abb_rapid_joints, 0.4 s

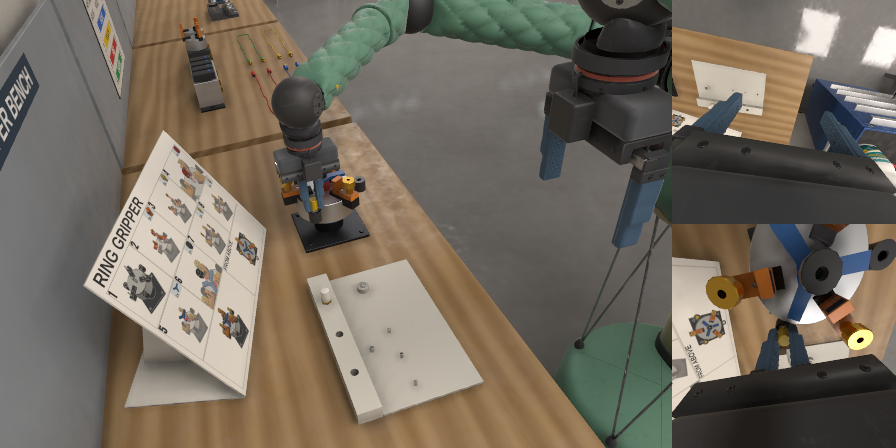R joints 103 36 -100 89 -80 87 136, 868 -162 117, 0 0 -100, -100 -9 0, 15. L joints 140 54 -115 108 121 -97 50, 656 302 375, 0 0 -100, 0 100 0, 110. Torso joints 551. Camera 964 657 686, -13 -78 -61, -97 24 -10
T_ROB_R: MoveAbsJ [102.6,36.1,-99.9,88.6,-80.0,87.4,136.5], vmax, fine, tool0;
T_ROB_R: g_MoveTo 14.6;
T_ROB_L: MoveAbsJ [139.5,53.9,-114.6,108.5,121.1,-97.4,50.5], vmax, fine, tool0;
T_ROB_L: g_MoveTo 110.0;
Set_torso [551.1];

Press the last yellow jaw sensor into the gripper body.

T_ROB_R: MoveAbsJ [102.6,36.2,-99.5,89.0,-80.2,87.8,136.7], vmax, fine, tool0;
T_ROB_R: g_MoveTo 0.0;
T_ROB_L: MoveAbsJ [139.7,54.1,-114.5,108.8,121.2,-97.5,50.6], vmax, fine, tool0;
Set_torso [552.0];
